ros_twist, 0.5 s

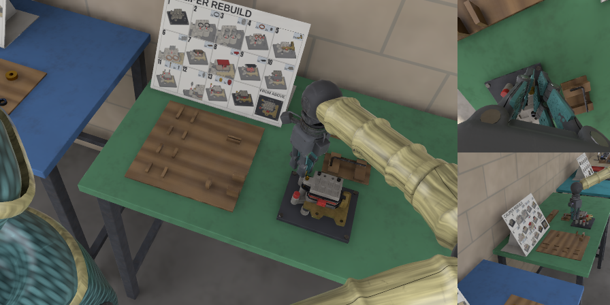R 706 -262 79, 0 0 -100, 88 -47 1, 11. Base. Camera -6 -359 971, 57 24 -78, 46 -88 7

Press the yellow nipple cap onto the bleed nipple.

twist: {linear: {x: 0.000, y: 0.000, z: 0.004}, angular: {x: 0.01, y: 0.00, z: 0.00}}
gripper: {position: 0.026}
cmd_vel: {linear: {x: 0.000, y: 0.000}, angular: {z: 0.000}}
